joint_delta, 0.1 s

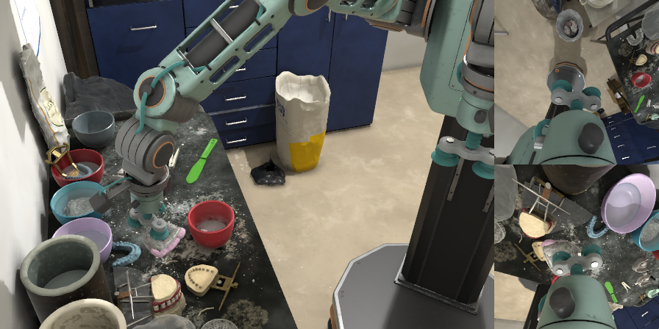R joints 118 6 -30 78 -20 -38 -7, 601 -473 115, 0 -13 -99, 1 -99 13, 0. L joints 145 -8 49 80 48 -62 1, 518 -22 372, 0 0 -100, 0 -100 0, 40. Torso joints 679. Camera 1064 -10 761, -68 -39 -63, -49 87 -1

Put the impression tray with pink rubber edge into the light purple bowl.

R465523476431515484485500 L500500500501500500500500
